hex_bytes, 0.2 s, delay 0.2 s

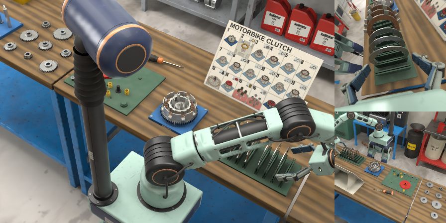R 477 1163 874, -59 70 39, 55 0 84, 133. Base. Camera 2113, 3 72 69, 100 -5 0

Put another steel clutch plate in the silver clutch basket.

8007FE80680080080009C800800800
